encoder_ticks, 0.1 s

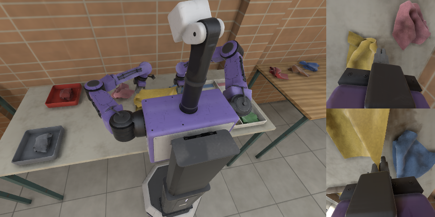R joints 119 19 34 92 -39 -58 -28, 527 -152 870, 0 0 -100, 100 -2 0, 6. L joints 84 32 88 92 -64 -125 -162, 534 165 917, 7 33 -94, 99 5 9, 2. Torso joints 754. Base. Camera -283 189 1667, 63 -17 -76, -23 -97 3
3405,2262,2435,3099,1599,1393,1734,6,3008,2409,3052,3097,1317,630,201,2,754,0,0,2048

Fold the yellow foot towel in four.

3464,2286,2436,3170,1601,1379,1764,4,3036,2441,3061,3158,1380,591,243,5,755,0,0,2048
